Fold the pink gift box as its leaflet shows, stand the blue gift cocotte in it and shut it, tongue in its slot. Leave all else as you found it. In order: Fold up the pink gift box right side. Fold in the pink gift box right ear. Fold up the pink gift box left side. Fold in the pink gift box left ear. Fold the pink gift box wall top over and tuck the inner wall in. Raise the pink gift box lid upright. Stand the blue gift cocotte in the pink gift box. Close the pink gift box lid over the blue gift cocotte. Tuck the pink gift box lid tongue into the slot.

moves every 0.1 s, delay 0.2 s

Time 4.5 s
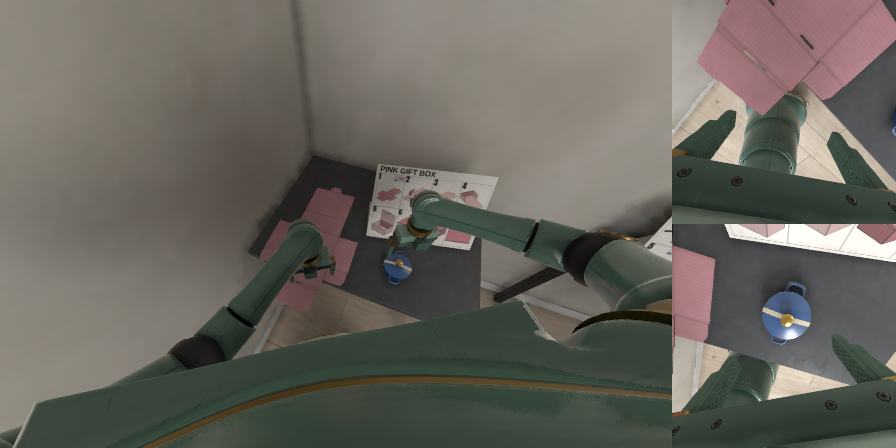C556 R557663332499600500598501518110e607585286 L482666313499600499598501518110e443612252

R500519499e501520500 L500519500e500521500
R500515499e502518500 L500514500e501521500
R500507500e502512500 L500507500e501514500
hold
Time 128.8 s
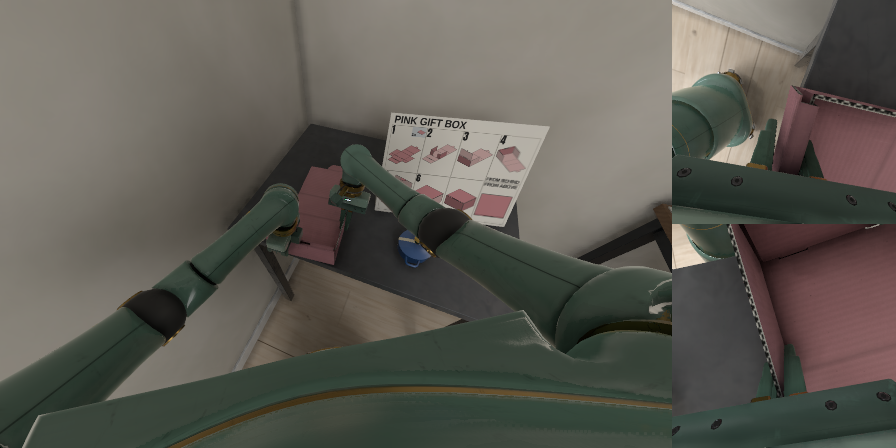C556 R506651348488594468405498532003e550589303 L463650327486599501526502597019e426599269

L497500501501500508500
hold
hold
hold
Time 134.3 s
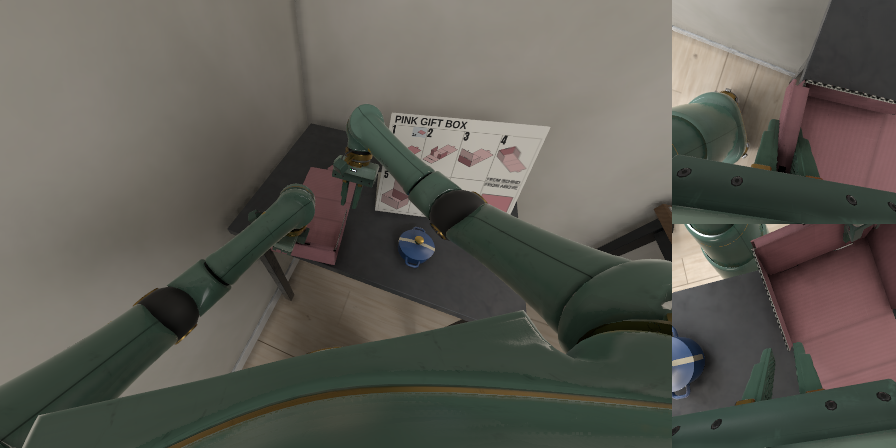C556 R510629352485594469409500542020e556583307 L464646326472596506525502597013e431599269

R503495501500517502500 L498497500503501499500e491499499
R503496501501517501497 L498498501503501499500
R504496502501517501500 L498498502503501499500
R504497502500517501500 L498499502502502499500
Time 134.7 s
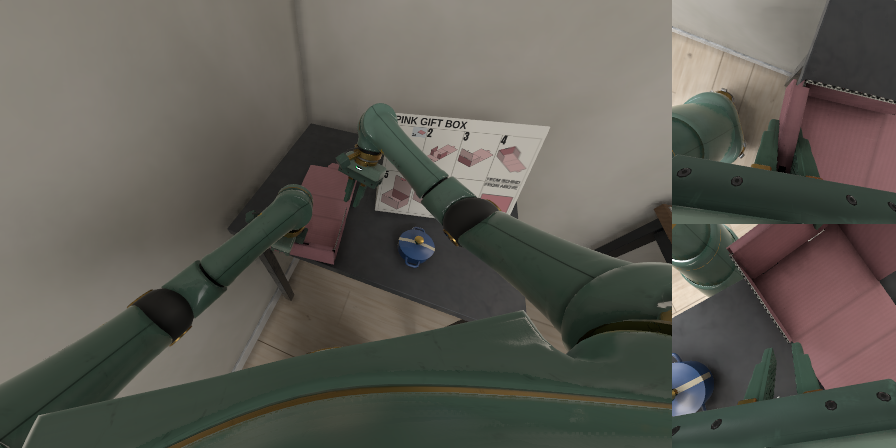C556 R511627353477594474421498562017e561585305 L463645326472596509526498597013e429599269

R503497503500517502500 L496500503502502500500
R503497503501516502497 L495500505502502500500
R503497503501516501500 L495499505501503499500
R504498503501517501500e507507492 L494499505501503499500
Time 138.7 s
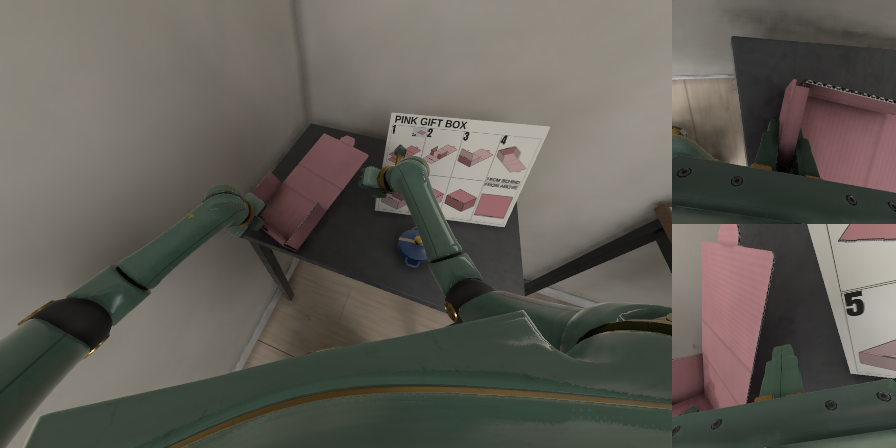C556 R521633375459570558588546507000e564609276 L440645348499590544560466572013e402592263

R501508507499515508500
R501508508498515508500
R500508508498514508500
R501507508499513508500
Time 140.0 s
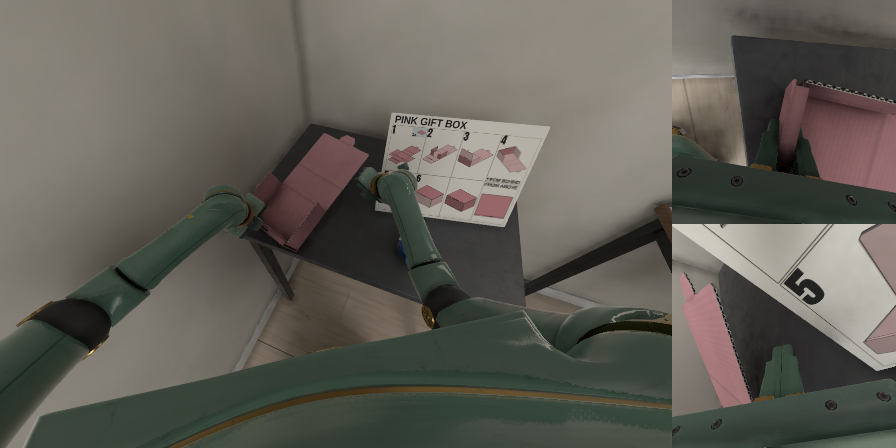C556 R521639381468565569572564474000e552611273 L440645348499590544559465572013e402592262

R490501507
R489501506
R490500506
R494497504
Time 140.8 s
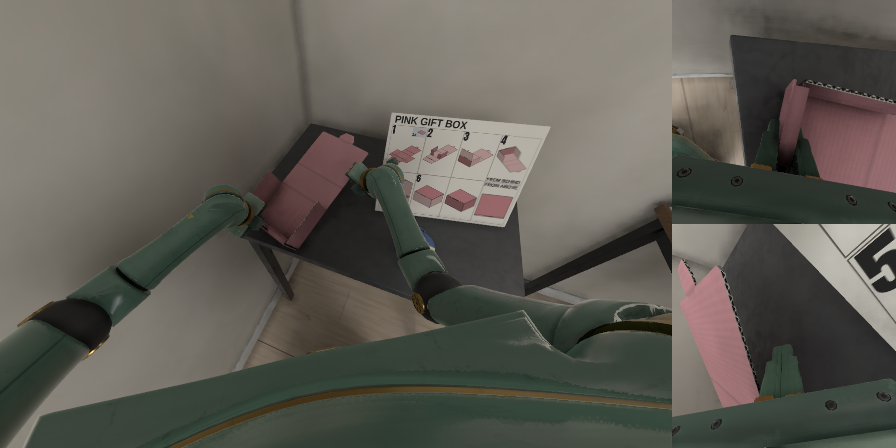C556 R514639386468565569572564474000e548607279 L441644348499590544559465573013e402592262

L501499500497500502500
L501500500496500503500
R500500500500500501500 L501501501496500503500
R500501499 L501501501496500503500
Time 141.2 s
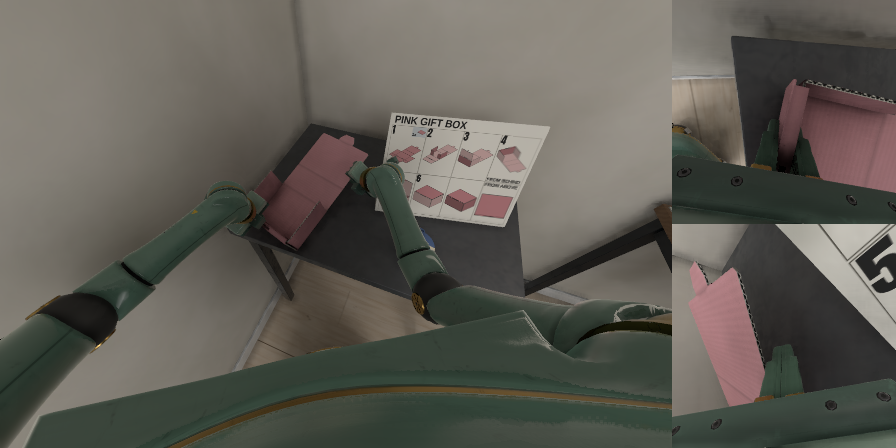C556 R514638386468565569572564473000e548607278 L441644349496591541560470574013e403592265

R500501499501499501500 L501500501496501504500
R500502499501499501500 L502500501495501505500
R500502499500499501500 L502500501495500505500
R499501498500499502500 L501500501495500504500
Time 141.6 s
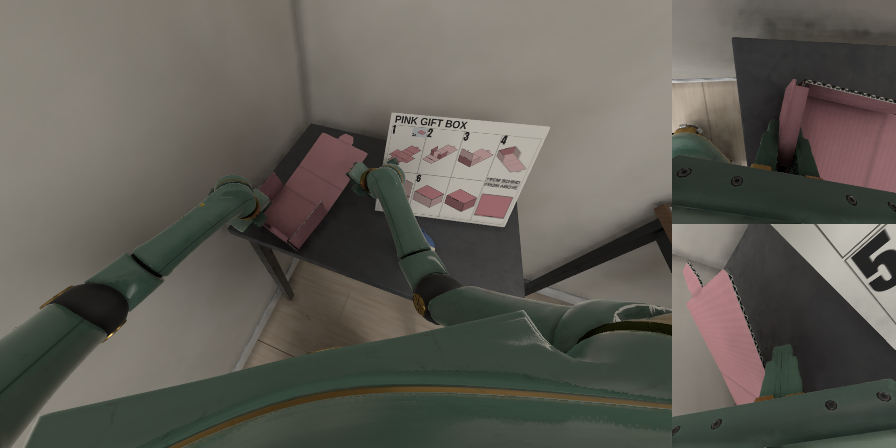C556 R514639386467564569571565474000e548608278 L441645349491593535561477576013e407591268

R498500498 L501501501495500504500
R497500497 L501501501495500504500
R497500497500499501500 L501501501496501505500
R497500497500499502500 L502501501496501504500
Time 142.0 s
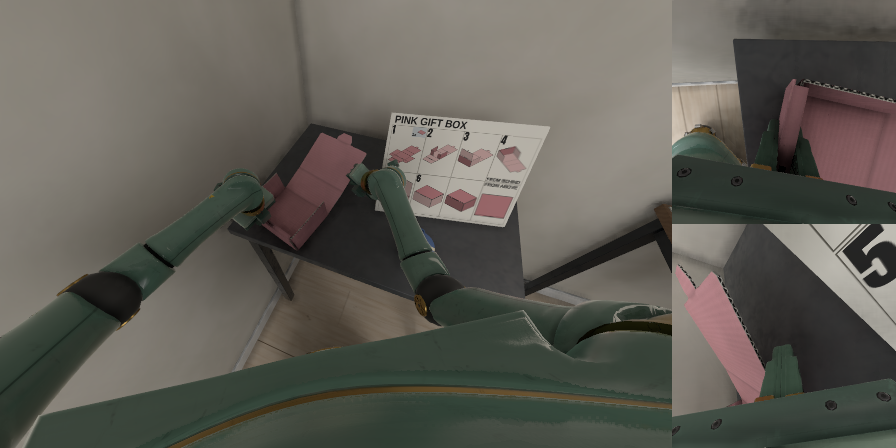C556 R514639385465563569570566475000e549608278 L442645350486595528562486577013e411590272

R497499497500499502500 L502501500496501504500e509494509
R496497496501499502500 L502500501496501504500
R495496495501499502500 L501500501496501503500
R495495495500499502500 L501500500497501502500
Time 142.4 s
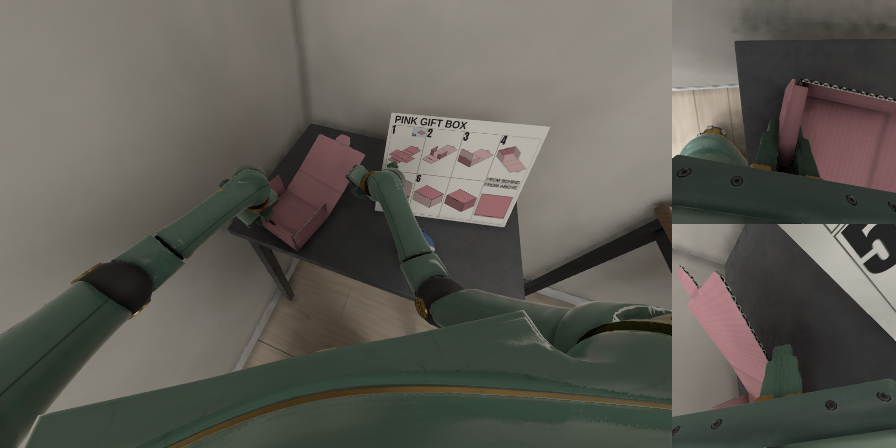C556 R512639384462562569569568476000e549609276 L442646351480596521562496578013e416588276

R494494495500499502500 L501501500498501502500
R493493494500498502500 L501501500498501502500
R492491492501498503500
R492490491501499503500
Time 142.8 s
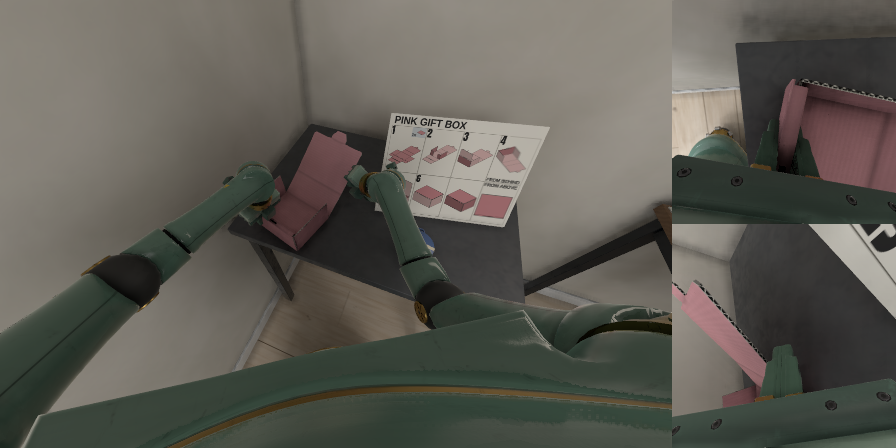C556 R510638382460561569568570477000e549609275 L442646351477596518562500578013e418587278

R492489491500499502500
R492489490500498502500
R492489489501498503500
R491490490501498503500
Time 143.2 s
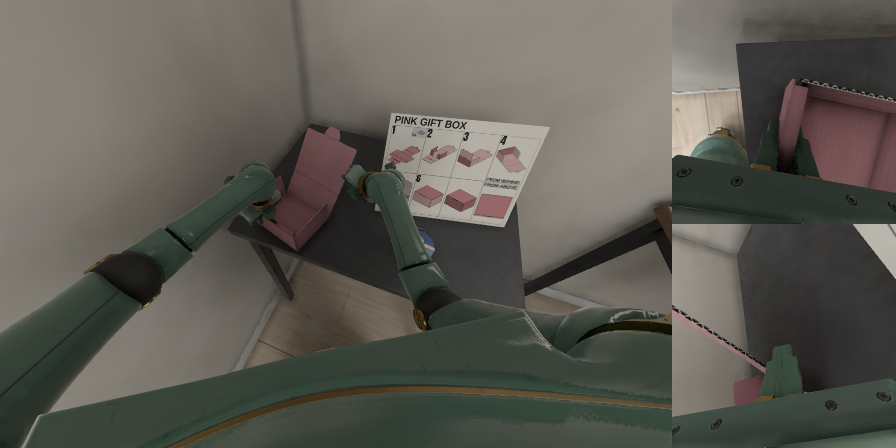C556 R507633378456558568565573480000e548611272 L442646351477596517563501578013e419586279

R491491490500499503500
R490492489500499502500
R490492489501498502500
R490493489501498502500
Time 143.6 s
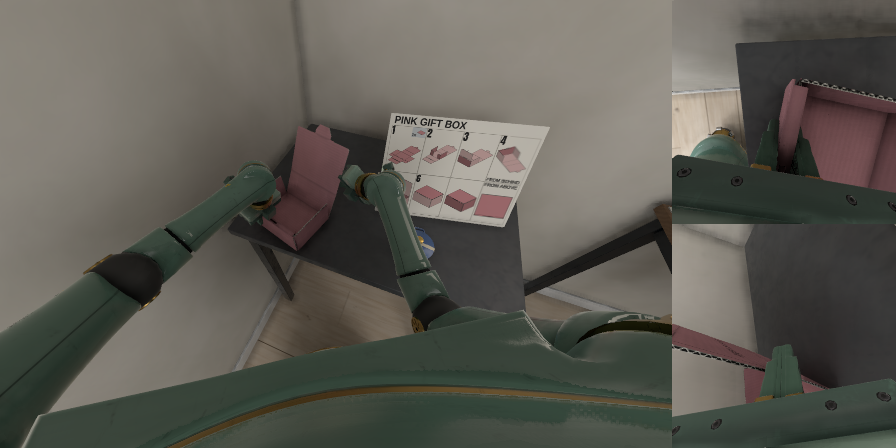C556 R503629373453556568563575482000e546612268 L442646351477596517563501578013e419587278

R490494489500499502500
R491495490
R491496490e501503494
R492497490e505503495
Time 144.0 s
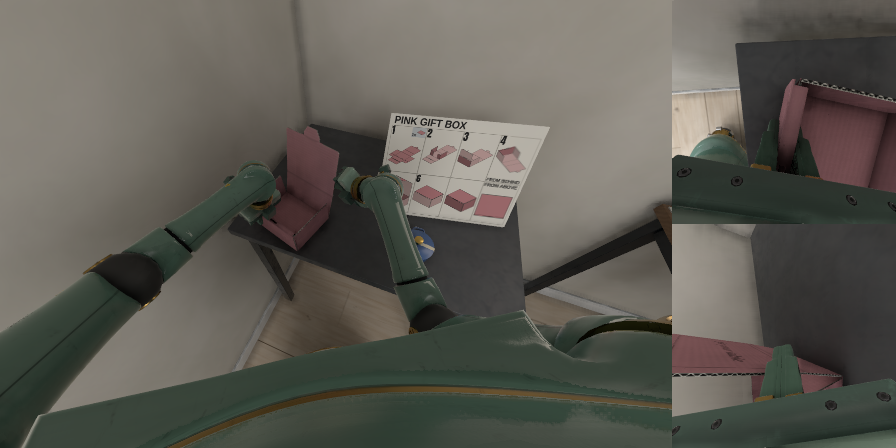C556 R499626368450554567561577483000e544613264 L442646351477596517563501578013e419586279

R492498490e504502495
R492498491e500502494
R493499491
R493499491
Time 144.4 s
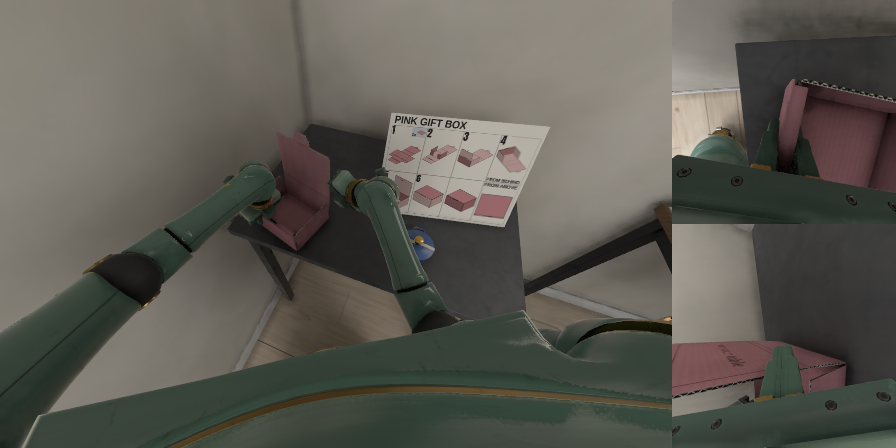C556 R496625364450554567561577483000e546613262 L442646351477596518563501578013e419586279

R493500492e503501496
R494500492e507501498
R495500493e506501498
R496500496
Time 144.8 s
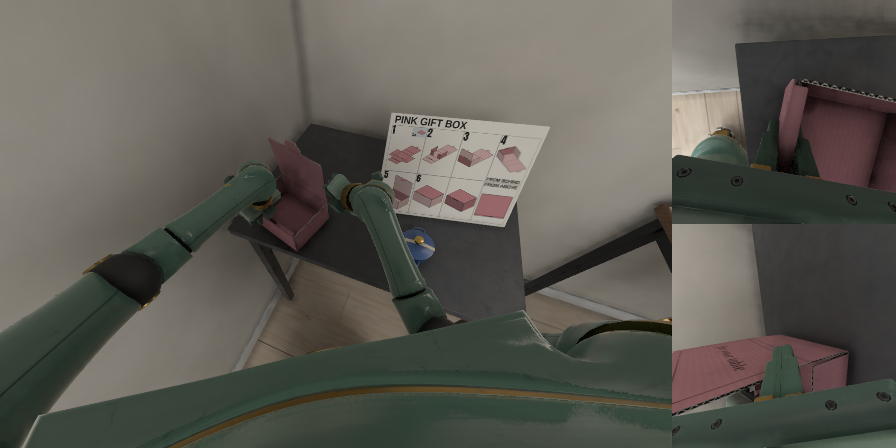C556 R493625360450555567561577483000e546614260 L442646351477596518563501578013e419587278

hold
hold
R497500498500499501500
R494501496501499501500
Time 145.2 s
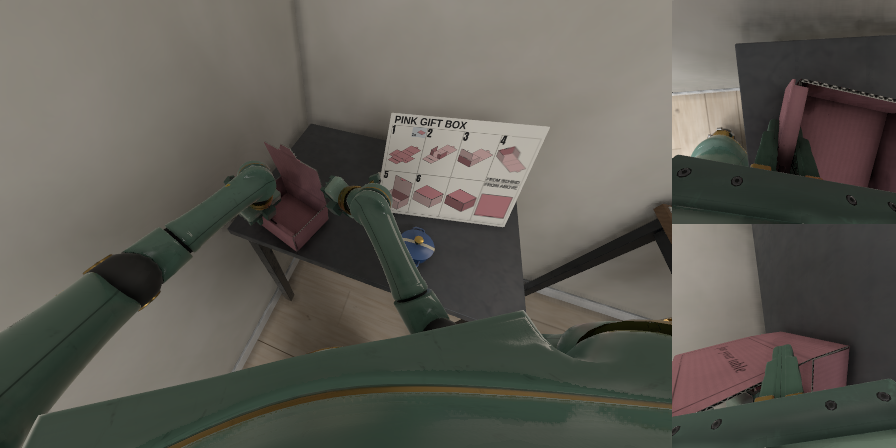C556 R492625359450554567561577483000e547614260 L442646351477596518563501578013e419587278

R494501496
R495501497
R496501498
R496502498
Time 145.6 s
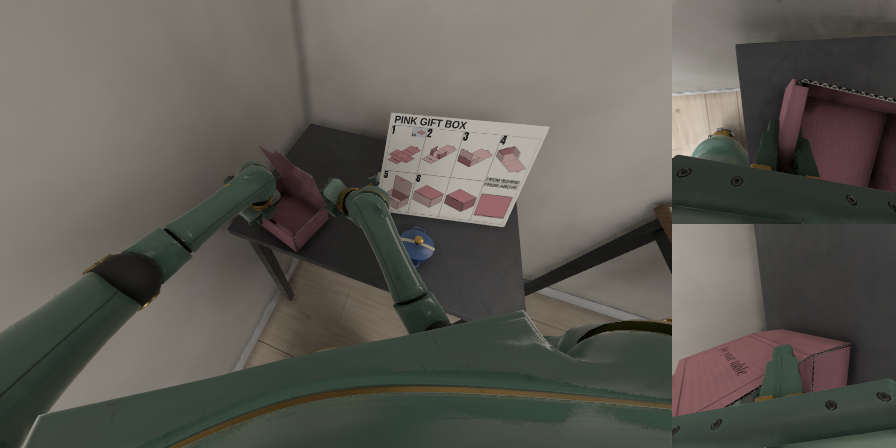C556 R491626358449553568561578484000e547615259 L442646351477596518563501577013e418587278

hold
hold
R498501500
R500500503
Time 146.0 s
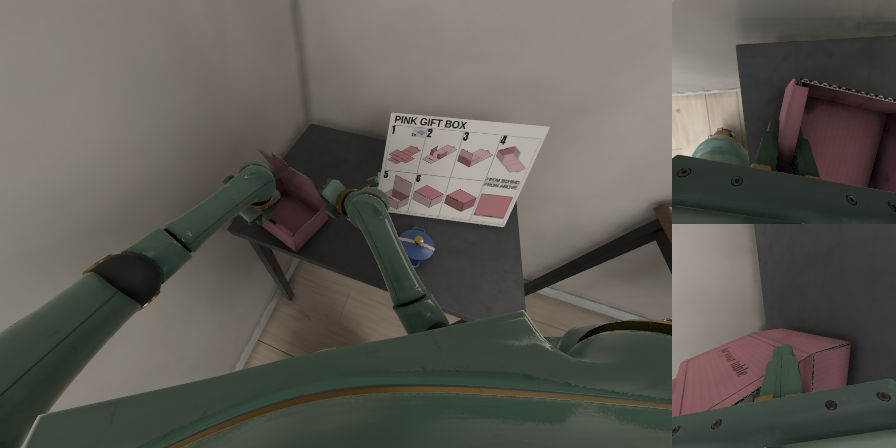C556 R490626358449553568561578484000e546615258 L442646351477596517563501578013e418587278

R505499509
R511499516
R516501521
R518503524
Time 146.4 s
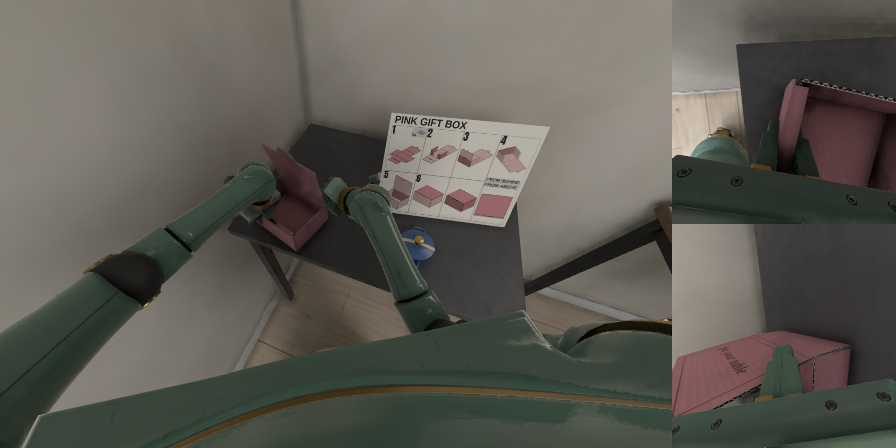C556 R492626360449553567561578484000e547614259 L442646351477596517562501578013e419586279

R520506525
R521508525
R519511523
R517514520
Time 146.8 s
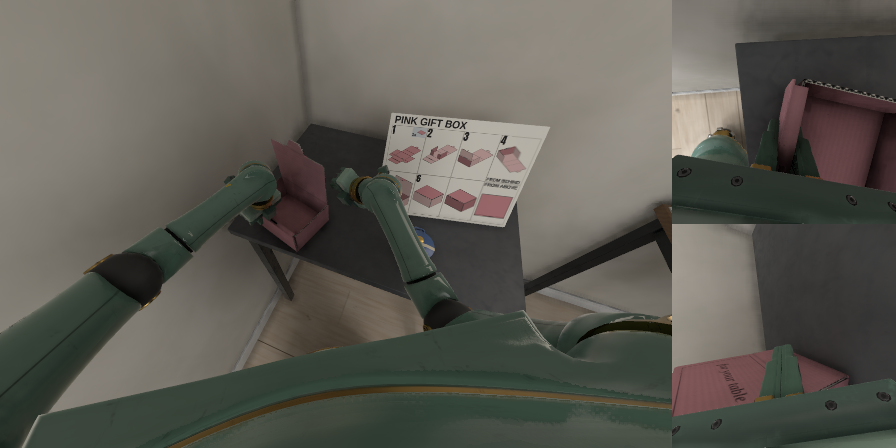C556 R500628371449553567561578484000e552613268 L443646351477596517563501578013e419587279

R515514515
R515513510
R516510502
R516506496
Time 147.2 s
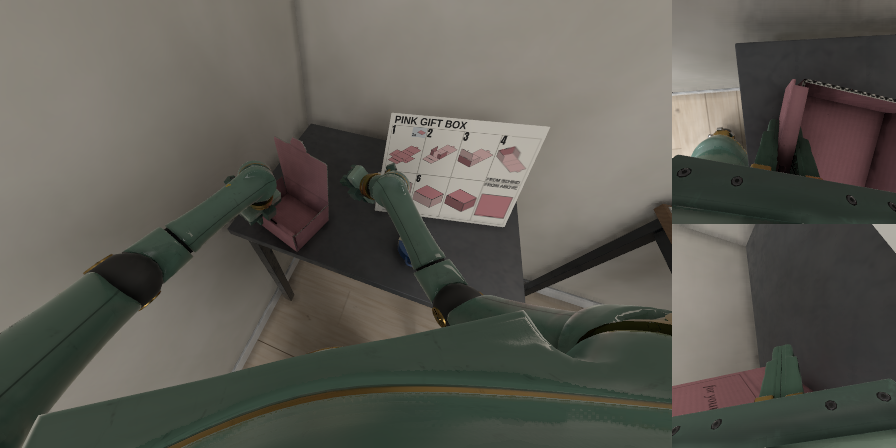C556 R507634379449553567561578484000e557610274 L443646351477596518563501578013e419587278

R510503495
hold
hold
hold
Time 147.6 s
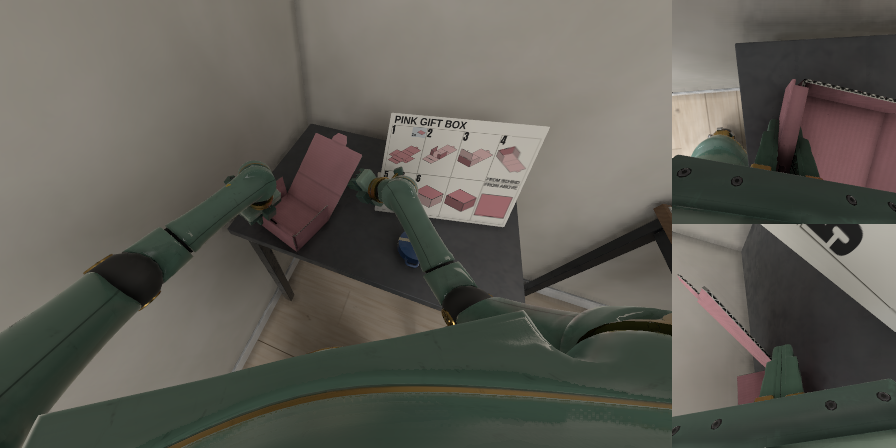C556 R512636378449553567561578484000e562611273 L442646351477596517563501578013e419587279

hold
hold
R499499500
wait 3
R503496493 L500500500500499500517
R507492486
R509491483
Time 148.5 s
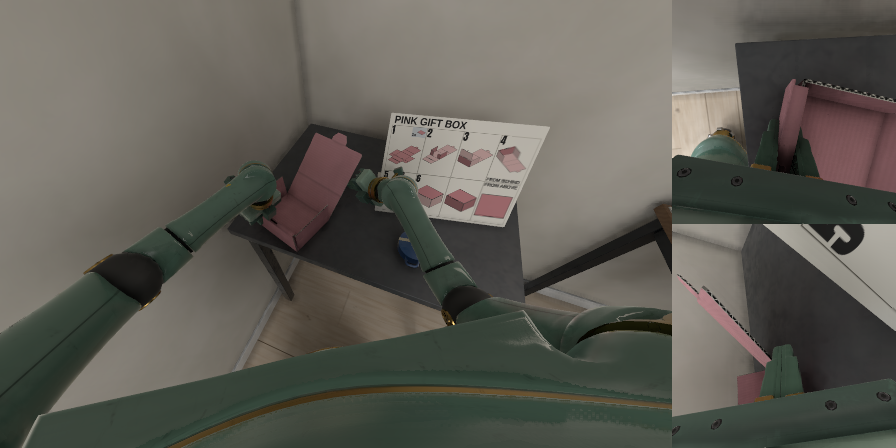C556 R512636378449553567561578484000e562611272 L443646351477596517563501578013e419587279

R510491484
R511492484499500499500
R511495484499500498507 L500498500
R511498484497501496500 L502492499
